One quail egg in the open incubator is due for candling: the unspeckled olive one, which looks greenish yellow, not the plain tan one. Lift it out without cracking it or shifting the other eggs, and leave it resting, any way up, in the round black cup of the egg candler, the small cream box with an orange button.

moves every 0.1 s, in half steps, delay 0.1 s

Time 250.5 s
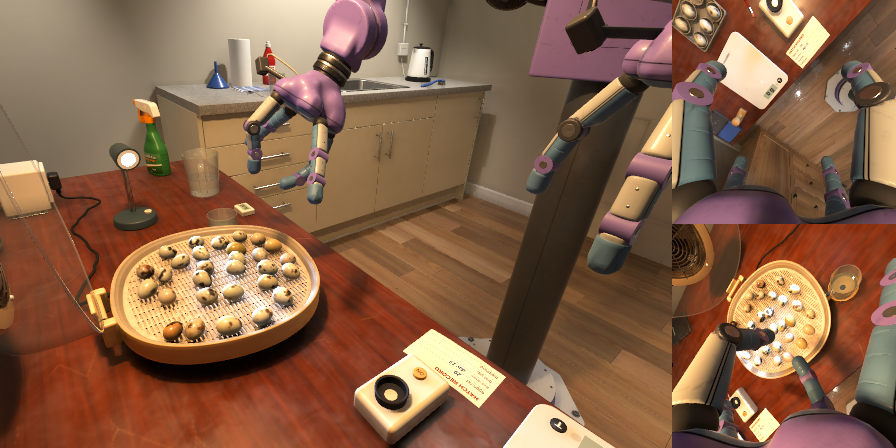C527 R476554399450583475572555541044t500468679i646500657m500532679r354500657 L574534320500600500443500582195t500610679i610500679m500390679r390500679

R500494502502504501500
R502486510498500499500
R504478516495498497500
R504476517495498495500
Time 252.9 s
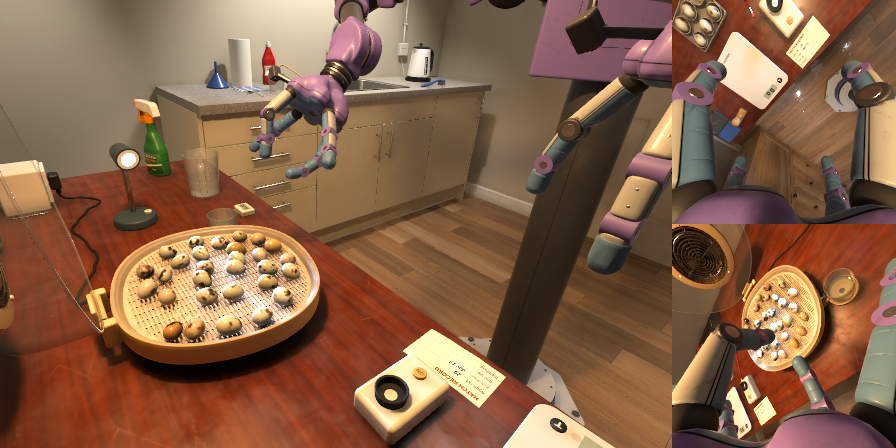C527 R478555416449570451565569532044t500468679i646500657m500532679r354500657 L574534320500600500443500582195t500610679i610500679m500390679r390500679

R506540507495502512500
R502532501498504507500
R497520495499506502500
R494512491500506498500
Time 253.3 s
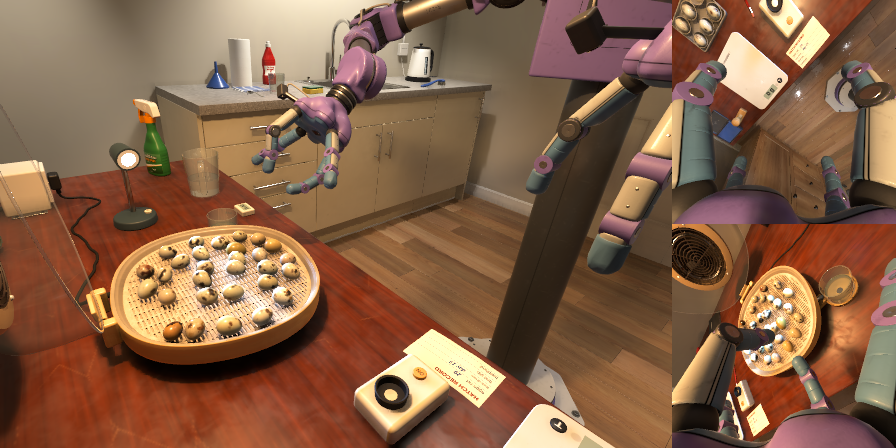C527 R478563416444566450561574528044t500468679i646500657m500532679r354500657 L574534320500600500443500582195t500610679i610500679m500390679r390500679

R494506493501506498500
hold
hold
hold
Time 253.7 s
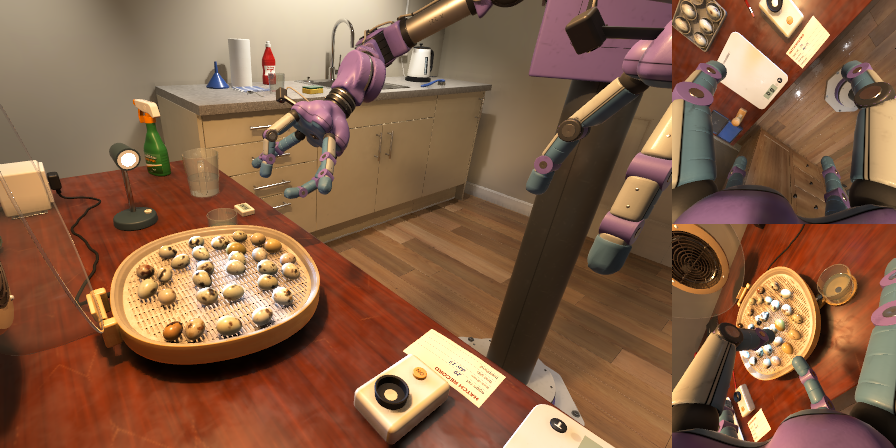C527 R477564415443567452563573527044t500468679i646500657m500532679r354500657 L574534320500600500443500582195t500610679i610500679m500390679r390500679

R500500498
R492500494503502497500
R486500487506504492500
R483500482510506489500
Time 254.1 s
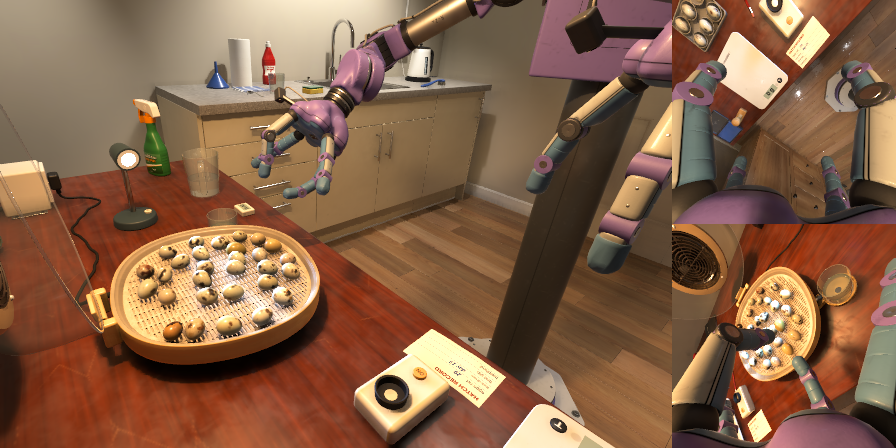C527 R476564415444568454564572527044t500468679i646500657m500532679r354500657 L574534320500600500443500582195t500610679i610500679m500390679r390500679

R485500479512504489500
R482500478511502487500
R480500476511502487500
R479502474513502485500
